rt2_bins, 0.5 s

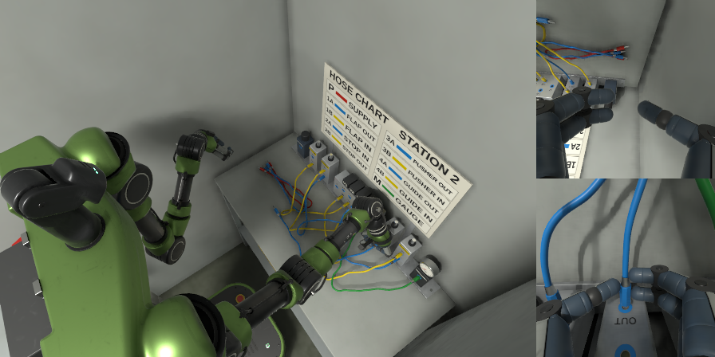R 688 -156 38, 7 0 -100, -5 100 0, 9, tips 0 -14 130, 12 12 131, -12 12 131. L 418 419 248, 57 0 -82, 0 100 0, 24, tips 0 21 130, 12 -20 131, -12 -20 131. Base. Camera 212 -380 1277, 22 48 -85, 83 -54 -10

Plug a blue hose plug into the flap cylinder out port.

0 128 128 128 128 128 128 255 128 142 118 128 119 122 128 117 122 128 128 128 128 128 128 205 128 128 128 128 128 128 128 128 128 128 128 128
